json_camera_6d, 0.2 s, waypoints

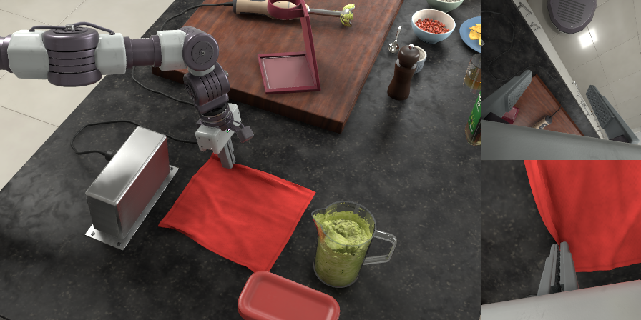R -24 15 1369, 19 73 65, -45 66 -61, 3. L -377 -472 1366, -3 67 74, -36 -70 62, 104. Camera 1025, 2 -67 -74
{"right": {"position": [-0.024, 0.015, 1.369], "rotation": [0.874, 0.177, -0.452, -0.447, 0.657, -0.607], "gripper": 0.003}, "left": {"position": [-0.377, -0.472, 1.366], "rotation": [-0.932, 0.252, -0.260, -0.361, -0.700, 0.616], "gripper": 0.104}}

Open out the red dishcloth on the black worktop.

{"right": {"position": [-0.025, 0.019, 1.367], "rotation": [0.873, 0.175, -0.456, -0.447, 0.661, -0.602], "gripper": 0.000}, "left": {"position": [-0.377, -0.472, 1.366], "rotation": [-0.932, 0.253, -0.259, -0.361, -0.699, 0.617], "gripper": 0.104}}
